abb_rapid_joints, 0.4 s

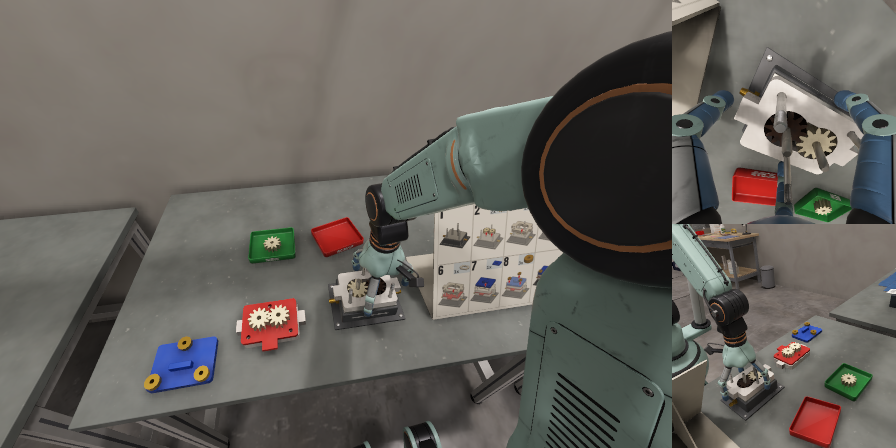R joints 0 8 120 0 42 -83, 373 2 68, -1 0 -100, 12 99 0, 123, tips 0 -70 147, 60 35 147, -60 35 147. Torso joints 187. Base. Camera 56 188 619, 69 -19 -70, -27 -96 0
MoveAbsJ [-0.2,8.1,120.0,0.1,41.7,-83.2], vmax, fine, tool0;
g_MoveTo 123.1;
Set_thumb [0.0,-69.6,146.8];
Set_index [60.1,34.7,146.8];
Set_middle [-60.4,34.7,146.9];
Set_torso [187.1];
Set_base [0.0,0.0,0.0];

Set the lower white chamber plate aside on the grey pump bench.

g_MoveTo 108.4;
Set_thumb [0.0,-67.9,146.8];
Set_index [52.3,29.5,146.7];
Set_middle [-50.3,29.5,146.8];
